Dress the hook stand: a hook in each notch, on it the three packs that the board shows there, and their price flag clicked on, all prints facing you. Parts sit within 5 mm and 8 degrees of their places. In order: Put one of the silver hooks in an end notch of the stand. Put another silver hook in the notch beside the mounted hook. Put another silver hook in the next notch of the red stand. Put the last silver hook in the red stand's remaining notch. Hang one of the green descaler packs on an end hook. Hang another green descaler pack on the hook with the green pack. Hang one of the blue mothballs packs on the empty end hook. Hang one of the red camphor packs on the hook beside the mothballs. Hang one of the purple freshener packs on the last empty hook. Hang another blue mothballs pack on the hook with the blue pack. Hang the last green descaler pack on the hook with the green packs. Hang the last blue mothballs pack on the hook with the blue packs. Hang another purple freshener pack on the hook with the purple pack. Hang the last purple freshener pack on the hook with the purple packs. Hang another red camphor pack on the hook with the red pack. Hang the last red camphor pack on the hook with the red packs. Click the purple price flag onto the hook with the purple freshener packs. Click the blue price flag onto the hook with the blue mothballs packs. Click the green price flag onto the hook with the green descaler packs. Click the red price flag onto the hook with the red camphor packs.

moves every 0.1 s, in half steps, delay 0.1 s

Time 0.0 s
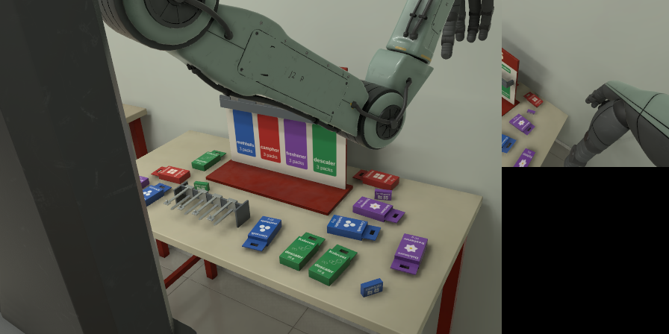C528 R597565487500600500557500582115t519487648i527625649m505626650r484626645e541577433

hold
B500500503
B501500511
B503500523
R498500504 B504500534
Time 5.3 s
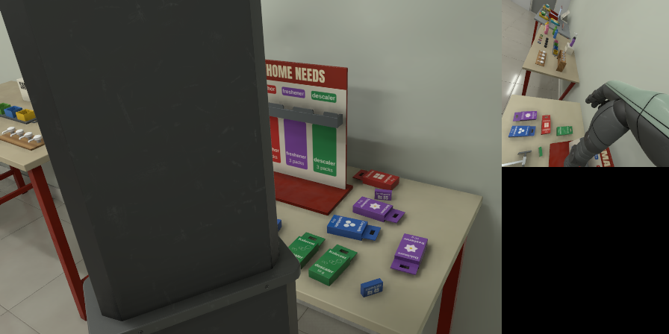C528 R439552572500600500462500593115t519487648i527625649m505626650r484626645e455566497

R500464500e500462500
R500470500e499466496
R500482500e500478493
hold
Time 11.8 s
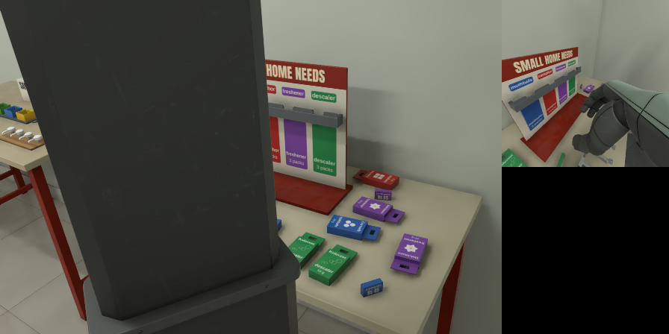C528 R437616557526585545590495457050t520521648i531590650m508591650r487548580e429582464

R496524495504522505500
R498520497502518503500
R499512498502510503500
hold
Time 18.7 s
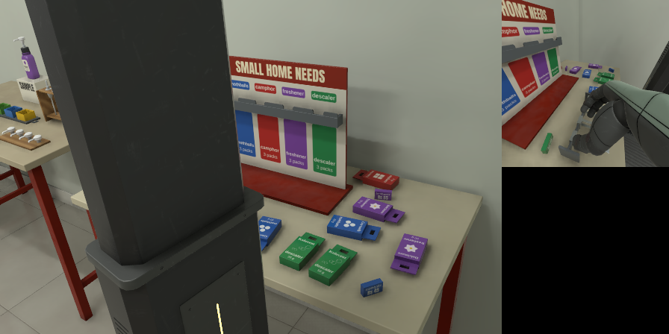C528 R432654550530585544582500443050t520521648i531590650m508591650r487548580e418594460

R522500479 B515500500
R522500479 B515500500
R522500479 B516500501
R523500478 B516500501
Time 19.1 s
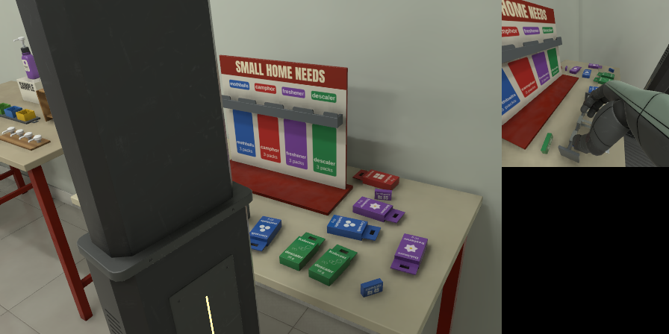C528 R432654550530585544582500443050t520521648i531590650m508591650r487548580e416596459

R523500478 B516500500
R523500478 B516500500
R525500476 B517500500
R523500478 B517500500
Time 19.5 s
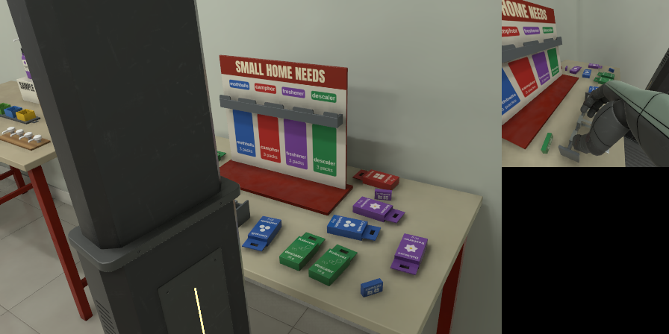C528 R432654550530585544582500443050t520521648i531590650m508591650r487548580e414597458

R522502476 B516500500
R523500478 B516500501
R522500476 B516500501
R522500479 B515500500
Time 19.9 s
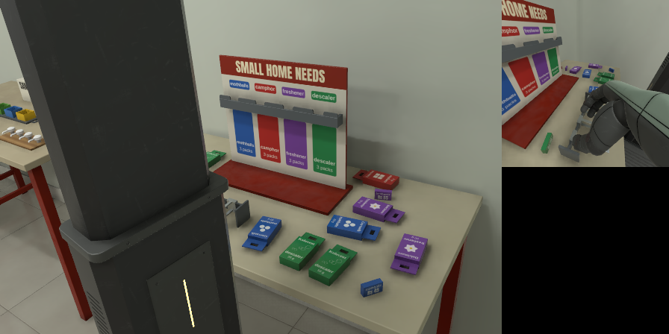C528 R432654550530585544583500444050t520521648i531590650m508591650r487548580e411598457

R520500480 B514500500
R520500480 B514500500
R518500481 B514500500
R518500484 B513500500
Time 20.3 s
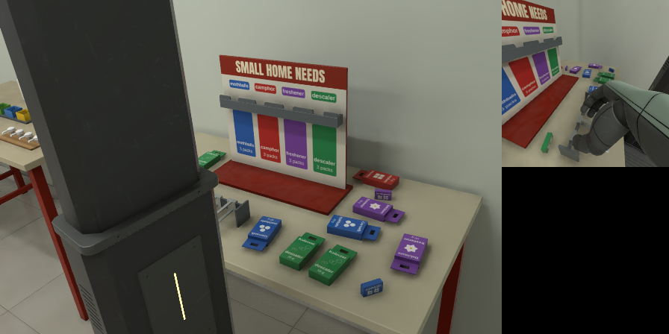C528 R432654550530585544583500444050t520521648i531590650m508591650r487548580e408598456

R516500485 B511500500
R515500484 B510500500
R514498485 B510500500
R513500488 B509500500
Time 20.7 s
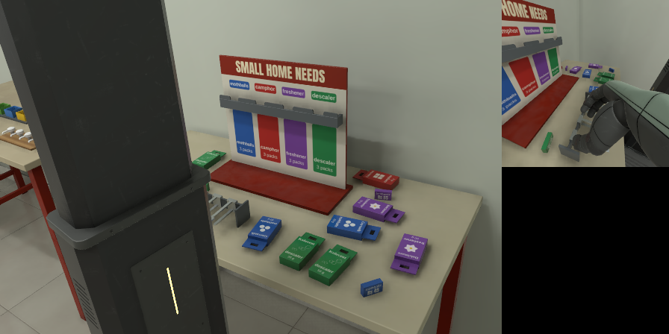C528 R432654550530585544583500444050t520521648i531590650m508591650r487548580e405599456

R510500490 B507500500
R508500491 B506500500
R507500492 B505500500
R506500495 B504500500
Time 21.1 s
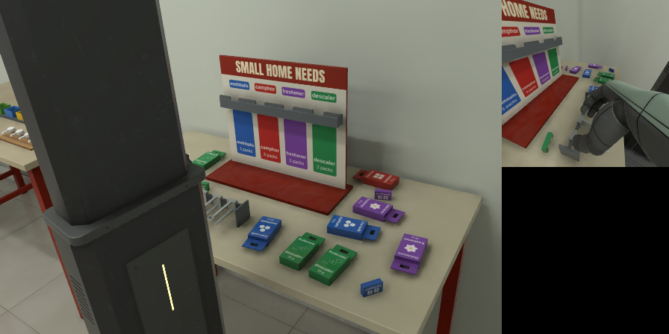C528 R431654550530585544583500444050t520521648i531590650m508591650r487548580e403599455

R503500498
R502500499 B501500500
hold
R502500499 B501500498
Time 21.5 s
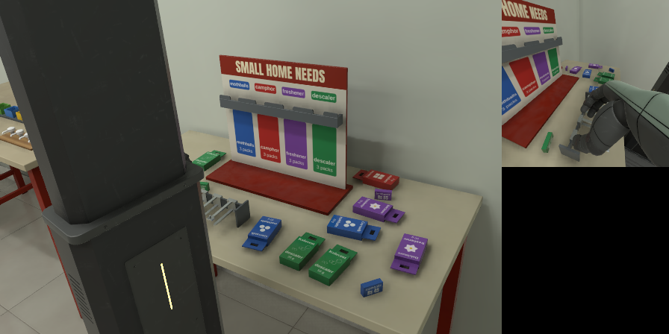C528 R431654550530585544583500444050t520521648i531590650m508591650r487548580e403598455

B501500497
B500500495
R497500500 B500500493
R496498498 B501500492
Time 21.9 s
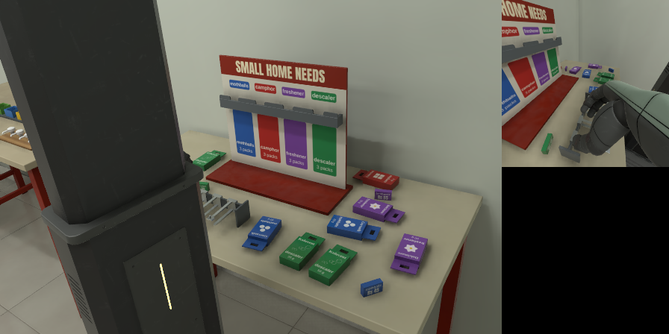C528 R433654550530585544582500443050t520521648i531590650m508591650r487548580e403598456

R494498499500498500500 B502500491
R490500500500496500500 B502500490
R487502500500496500500 B502500489
R487500500500496500500 B502500487
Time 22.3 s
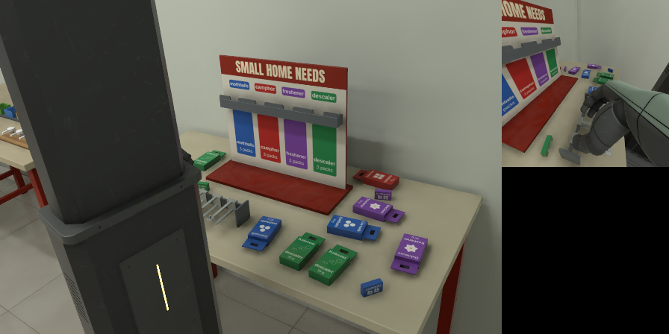C528 R433654550531585543581500442050t520521648i531590650m508591650r487548580e403598456

R489500498500496500500 B502500486
R487500500500494500500 B502500485
R483500500500494500500 B502500484
R482500499500494500500 B502500482
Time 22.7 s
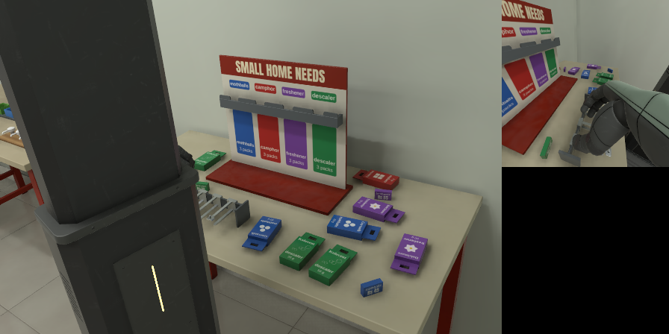C528 R434654550531585543581500441050t520521648i531590650m508591650r487548580e403598456

R482500499500494500500 B503500481
R480500500500492500500 B503500481
R477500500500492500500 B503500480
R477500500500492500500 B503500479
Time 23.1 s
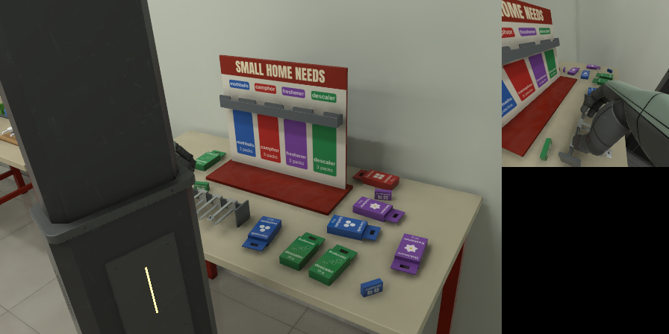C528 R435654550532585543581500441050t520521648i531590650m508591650r487548580e403598456

R477500500501492502500 B503500479
R474500499501492502500 B503500478
R473500500498492501500 B504500477
R473500500498492501500 B504500477
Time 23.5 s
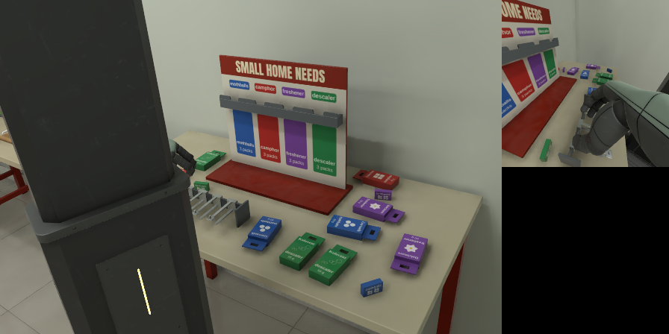C528 R435654549532585543580500440050t520521648i531590650m508591650r487548580e404598456

R473500500500490500500 B503500476
R472500499500490500500 B503500476
R472500499500490500500 B504500476
R472500499500490500500 B504500476
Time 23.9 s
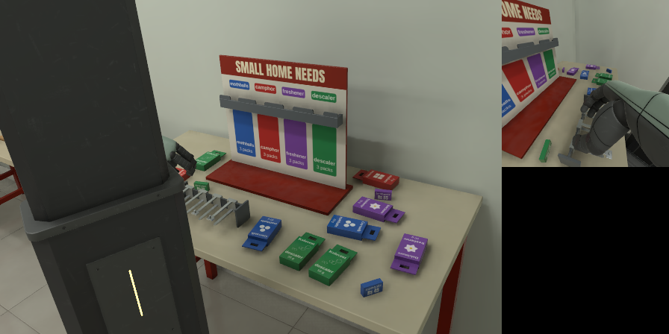C528 R435654549532585542580500440050t520521648i531590650m508591650r487548580e405598456

R471500502501490502500 B504500476
R471500502501490502500 B504500476
R470500500498490501500 B503500476
R472500499498490501500 B503500477
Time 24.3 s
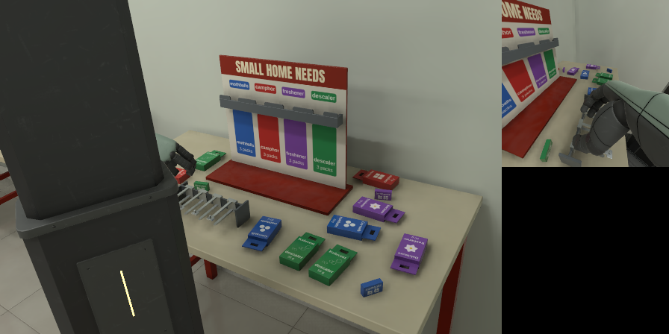C528 R435654549532585543580500440050t520521648i531590650m508591650r487548580e406598457

R472500499500490500500 B503500477
R471502502500490500500 B504500477
R471500502501492502500 B504500478
R473500500501492502500 B503500479
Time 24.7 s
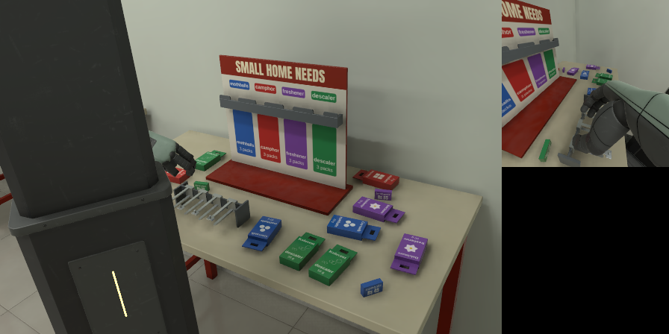C528 R435654549532585543580500440050t520521648i531590650m508591650r487548580e407598457

R473500500500490500500 B503500479
R474500499500490500500 B503500480
R476500501498492501500 B503500481
R476500501498492501500 B502500482
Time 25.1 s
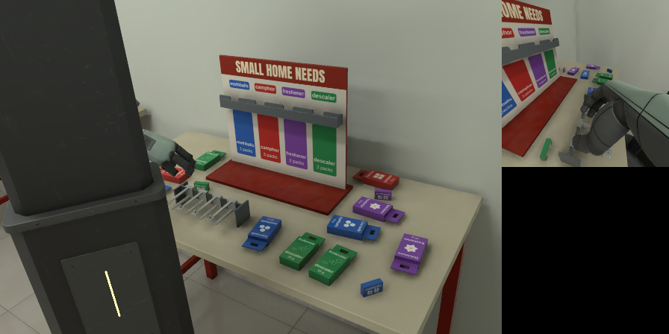C528 R435654549532585543580500441050t520521648i531590650m508591650r487548580e408597457

R476500501500492500500 B502500483
R477502500500492500500 B503500484
R480500500501492502500 B503500485
R481500502501494502500 B502500486
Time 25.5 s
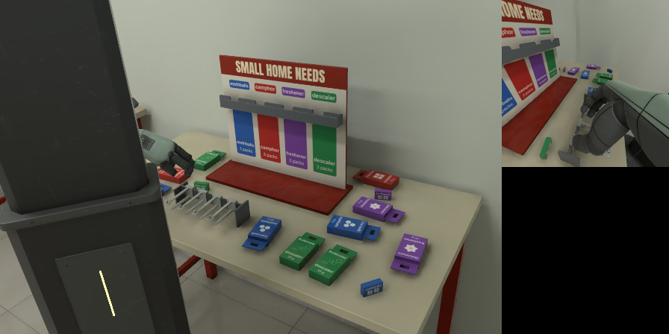C528 R434654550532585543581500441050t520521648i531590650m508591650r487548580e410597458

R481500502500494500500 B502500488
R484500502500494500500 B502500489
R486500501500496500500 B501500490
R486500501498496501500 B501500491
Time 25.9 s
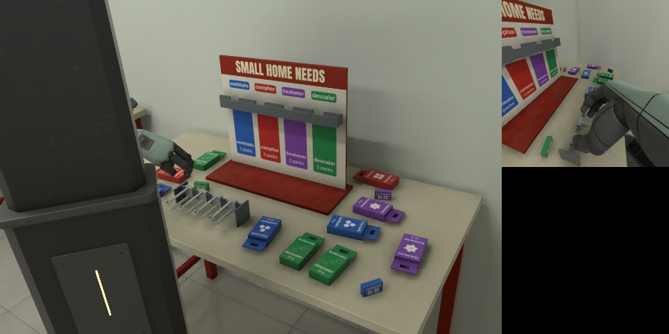C528 R433654550531584543581500442050t520521648i531590650m508591650r487548580e411597458

R488500501498496501500 B501500493
R490500503500496500500 B501500495
R491500502500496500500 B500500496
R493500500
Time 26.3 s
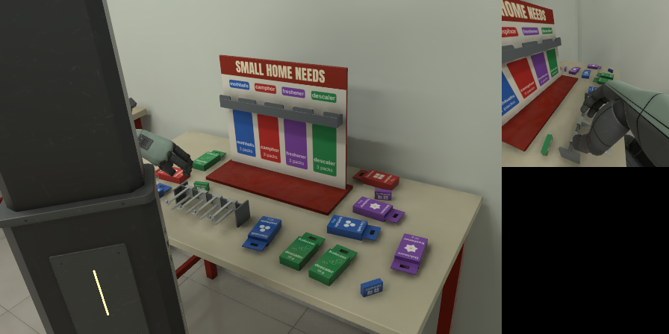C528 R432654550531585543582500443050t520521648i531590650m508591650r487548580e411597458

R494498499501498502500 B500500499
R496498501
hold
R498502501
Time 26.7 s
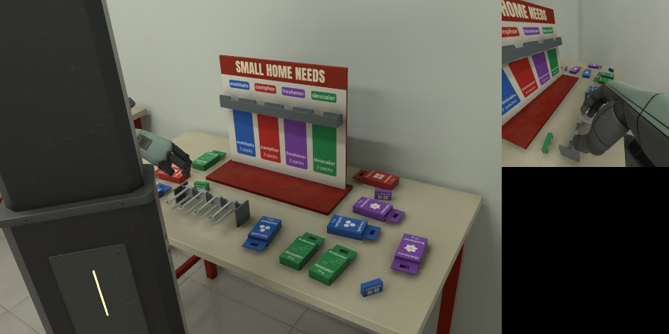C528 R432654550530585544582500443050t520521648i531590650m508591650r487548580e412597458

hold
hold
hold
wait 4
Rt500501500
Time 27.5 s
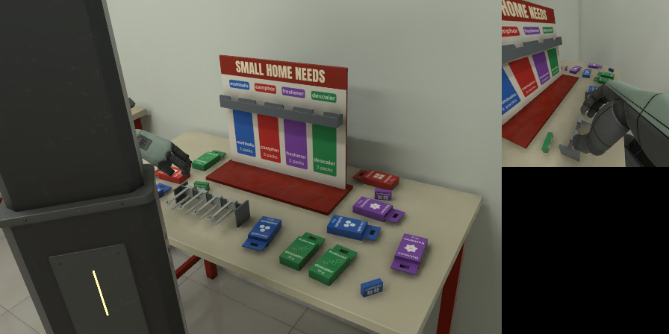C528 R432654550530585544582500443050t520521648i531590650m508591650r487548580e412597458

R500504500498500501500t500504500i500497500m500496500
R500508497497500502500t500508500i500493500m500493500
R500510497497500502500t500510500i500490500m500490500
R500512497495500504500t500506499i500498499m500498499r500500499
R499512498495500504500t500498500i500501500m501500500r499500500
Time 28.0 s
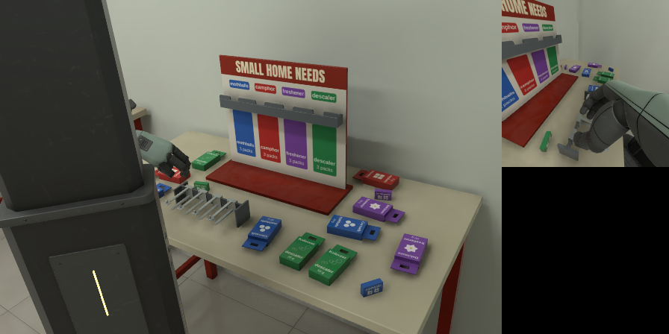C528 R432656550529586542582500443036t520529648i531584650m508583650r487548580e412597458

R499510498495500504500t500499500i500498500m500498500r500500501
R500508500495500504500t500502501i500497501r500500501
R502510499495500504500i500496500m500497500
R500510497494500502500t500505499m500498500r500500499
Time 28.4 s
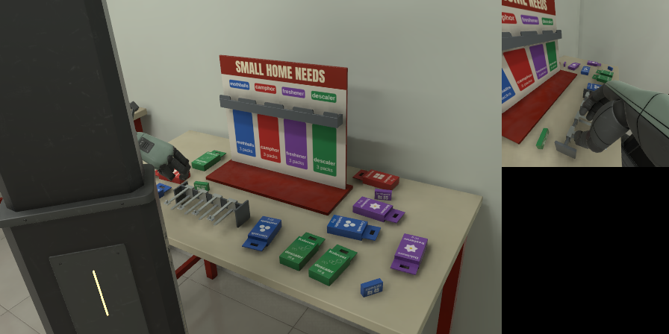C528 R431658549526588539582501443032t520530648i531581650m508581649r486548580e411597459

R499510498t501520494i499490497m500490497r500500497
R500510500497502502500t500503499i500499500m500499500r500500499
R500510497495502504500t501509498i500496499m500496499r500500498
R500510497495500504500t499490503i501504502m500505502r500500502
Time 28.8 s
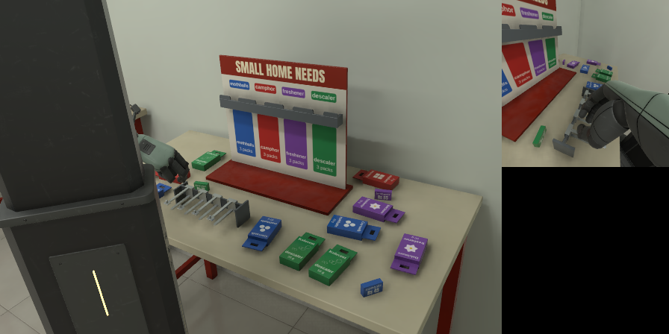C528 R431661549525590536582500443012t520543646i530575648m508574648r486548578e410597461

R500510497495500504500
R500510497495500504500
R500508497495500504500
R499508498497500502500
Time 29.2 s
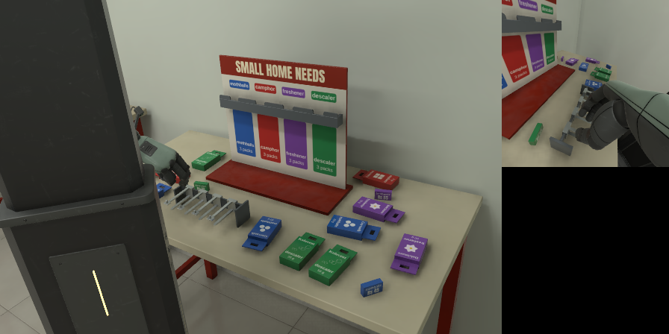C528 R431663548522592532582500443025t519534648i531578650m508579650r486548580e410598461

R499510498497500502500
R500510497495500504500
R502510499
R500510500498500501500
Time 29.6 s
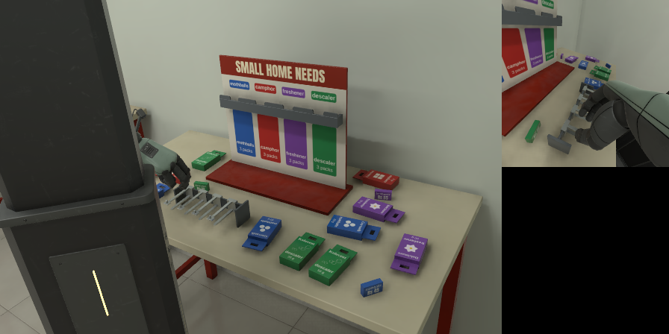C528 R431665547520593530582500442026t519533649i531579650m508579650r486548580e409598462

R499510498497500502500
R500510497
R500510497497500500500
R500510497496500501500
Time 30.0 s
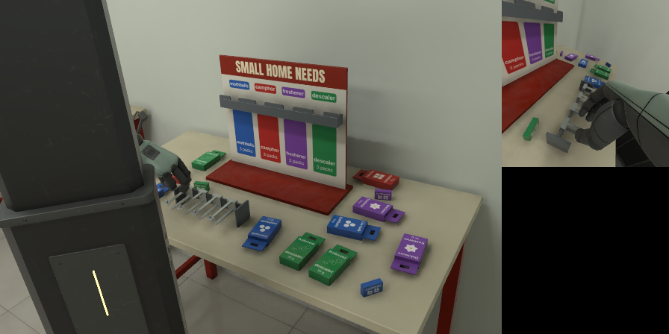C528 R431668547519594528582501442026t519533649i531579650m508579650r486548580e409598463

R499508498497500502500
R500510500
R500512500
R500510500
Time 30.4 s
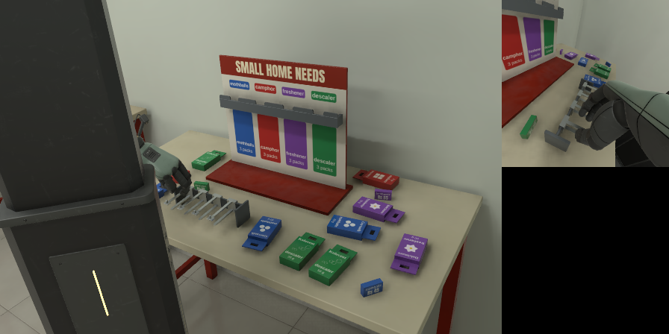C528 R431670547518595526582500443026t519533649i531579650m508579650r486548580e409598464

R500510500
R502510499
R500510500
R500512500498500501500
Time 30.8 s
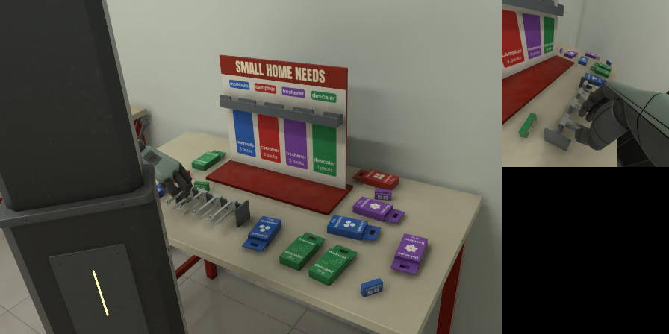C528 R431672547518595526582500443026t519533649i531579650m508579650r486548580e409598464

R500512500
R500510500
R500510500
R499510498
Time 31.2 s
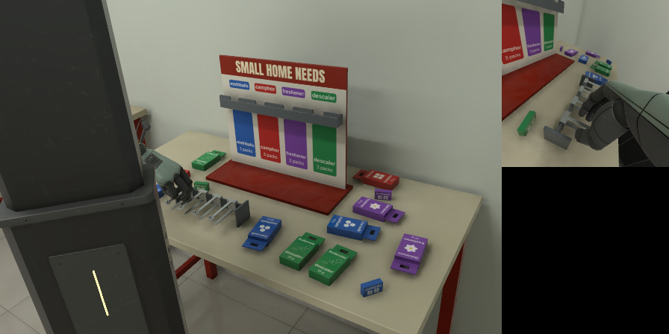C528 R431675547518595525582500442026t519533649i531579650m508579650r486548580e408598465

R499506498
hold
R502502499
hold
Rm500502500
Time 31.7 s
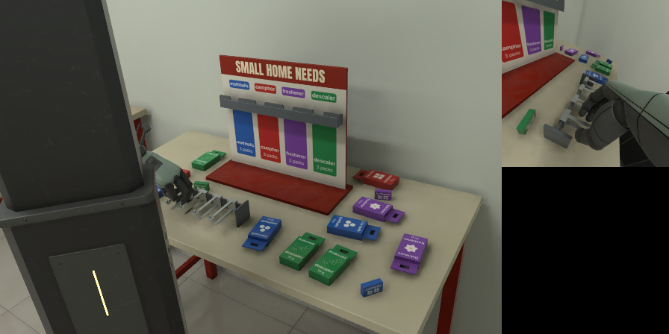C528 R431676546518595525582500443026t519533649i531579650m508578649r486548580e408598466

hold
Rm500503501
hold
Rm500504501
Rt500501500i500497500m500501501
R500500500t500505500i500494499m500496500
Ri500494499
Rt500504500i500495500m500495500
Rt500504500i500496500m500495500
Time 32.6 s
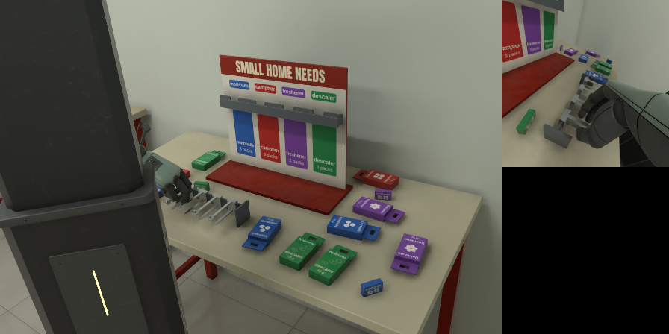C528 R431676546518595525582500442018t519537649i531573650m508575650r486548580e408598466

R498498501t500504500i500496500m500495500
Rt500504500i500495500m500495500
Rt500504500i500496500m500495500
Rt500504500i500495500m500495500
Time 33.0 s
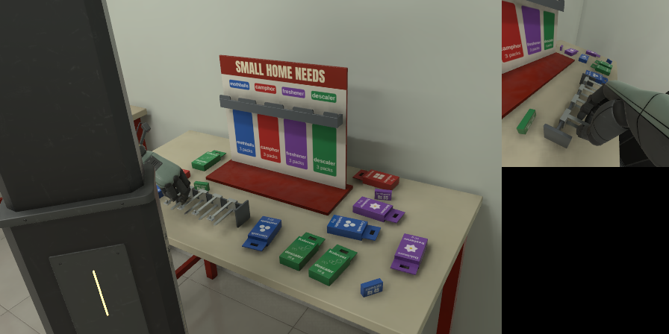C528 R431676547518595525582500442008t520542649i531568650m508569650r486548580e408598466

Rt500499500i499500500m500495500
Rt501507498i499496499m500498499r500500499
Rt502517494i498492496m499495496r500500496
Rt503526490i497487495m499491494
